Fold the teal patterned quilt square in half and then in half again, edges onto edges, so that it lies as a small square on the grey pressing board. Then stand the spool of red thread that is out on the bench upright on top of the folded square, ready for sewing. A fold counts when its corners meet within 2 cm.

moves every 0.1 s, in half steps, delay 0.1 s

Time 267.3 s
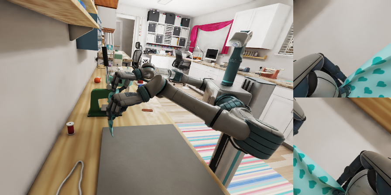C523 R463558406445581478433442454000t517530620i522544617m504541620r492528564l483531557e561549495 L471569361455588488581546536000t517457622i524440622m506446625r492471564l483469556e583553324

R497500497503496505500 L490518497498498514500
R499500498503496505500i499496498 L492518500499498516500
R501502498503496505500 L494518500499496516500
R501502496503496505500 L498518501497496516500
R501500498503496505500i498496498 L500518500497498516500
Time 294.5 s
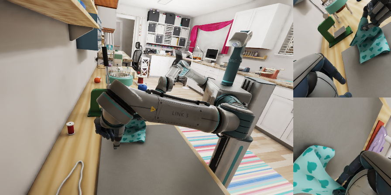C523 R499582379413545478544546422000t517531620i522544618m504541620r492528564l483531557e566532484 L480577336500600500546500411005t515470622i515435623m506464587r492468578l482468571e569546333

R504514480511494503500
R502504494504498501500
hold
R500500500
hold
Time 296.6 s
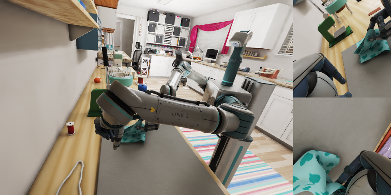C523 R500587375410537478540553425000t516531620i522544617m504541620r492528564l483531557e569530476 L480576336500600500546500411005t515470622i515435623m506464587r492468578l482468571e569545333

R498472539484510512500e525448528
R500482540479510506500e507476544
R500492540475510501500
R500500540469512499500
R498506541469514499500
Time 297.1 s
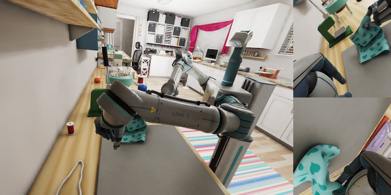C523 R501583385406529481531540414000t516531620i522544618m504541620r492528564l483531557e570525486 L480576336500600500546500411005t515470622i515435623m506464587r492468578l482468571e569546333

R497508543473512500500
R499514537481508500500
R501518532487504500500
R500514519494502500500
hold
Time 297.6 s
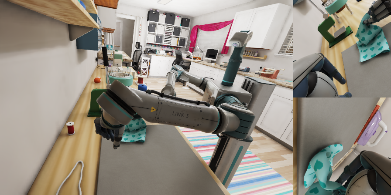C523 R501586395405527482524522405000t516531620i522544617m504541620r492528564l483531557e563545506 L480577336500600500546500411005t515470622i515435623m506464587r492468578l482468571e569546333

hold
hold
hold
hold
hold
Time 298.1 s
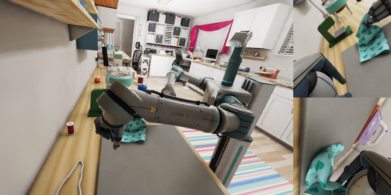C523 R501586395405526483524522405000t516531620i522544617m504541620r492528564l483531557e563545506 L480577336500600500546500411005t515470622i515435623m506464587r492468578l482468571e569546333

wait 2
R503490497509496497500
R505482491521492494500
R508480486526490491500
R508482481528488490500
R503486482526490496500e574388395
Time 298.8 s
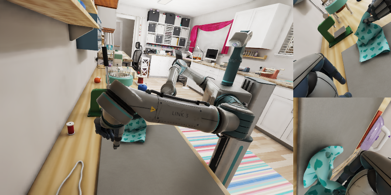C523 R502584393408534481531535411000t516531620i522544617m504541620r492528564l483531557e572522493 L480577336500600500546500411005t515470622i515435623m506464587r492468578l482468571e569546333

R499488483522492503500e550442425 Le498506499
R501498482522490503500e508496467
R503504478524486503500e476530497
R503508478526484504500
R503508478528484504500
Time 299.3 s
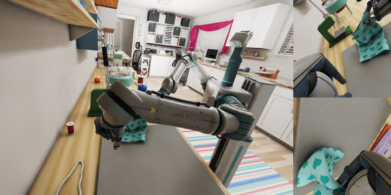C523 R502582387409536479538554425000t516531620i522544617m504541620r492528564l483531557e574520484 L480577336500600500546500411005t515470622i515435623m506464587r492468578l482468571e569546333

R503508478525486506500
R502508480522490505500
R500506487514494502500
R500502494508496502500
hold
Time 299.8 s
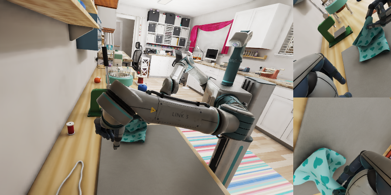C523 R503584383410537477543568441000t516531620i522544617m504541620r492528564l483531557e571525479 L480577336500600500546500411005t515470622i515435623m506464587r492468578l482468571e569546333

hold
hold
hold
hold
Re491510508
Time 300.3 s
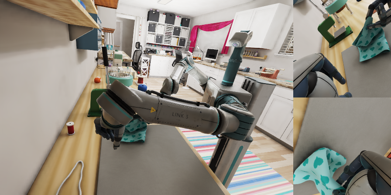C523 R503584383410536477543569442000t516531620i522544617m504541620r492528564l483531557e571525479 L480577336500600500546500411005t515470622i515435623m506464587r492468578l482468571e569546333

Re480528517
Re474542523
Re472550523
Re473554519
Re476558518
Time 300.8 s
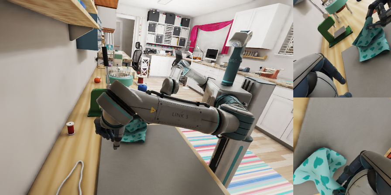C523 R503584383410536477543569442000t516531620i522544617m504541620r492528564l483531557e565536484 L480577336500600500546500411005t515470622i515435623m506464587r492468578l482468571e569546333

Re479558513
R499508491497502503500e487544502
R497516476496502507500e495524484
R500522466495502509500e499512475
R500524466495502511500e501510475
